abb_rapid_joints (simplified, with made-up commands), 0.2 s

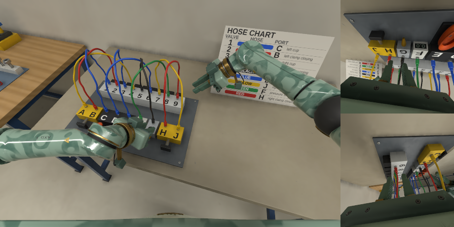R joints 67 28 -66 60 129 -78 -48, 580 -105 138, 3 71 -70, -100 4 -1, 25. L joints 57 45 -90 129 34 -74 85, 409 78 106, 60 -37 -71, 53 85 0, 25. Torso joints 414. Base. Head 0 53. Camera 116 0 582, 60 0 -80, 0 -100 0
T_ROB_R: MoveAbsJ [66.7,27.7,-65.9,59.8,128.5,-78.4,-48.3], v10, fine, tool0;
T_ROB_R: g_MoveTo 24.8;
T_ROB_L: MoveAbsJ [56.6,44.6,-89.8,129.0,33.5,-73.7,85.2], v10, fine, tool0;
T_ROB_L: g_MoveTo 24.8;
Set_torso [413.9];
Set_base [0.0,0.0,0.0];
Set_head [-0.1,53.2];

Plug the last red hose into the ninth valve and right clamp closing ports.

T_ROB_R: MoveAbsJ [66.2,33.7,-64.7,65.1,131.2,-81.2,-47.4], v200, fine, tool0;
T_ROB_L: MoveAbsJ [58.3,53.2,-90.8,130.2,35.0,-67.2,79.1], v300, fine, tool0;
Set_base [0.2,0.1,0.0];
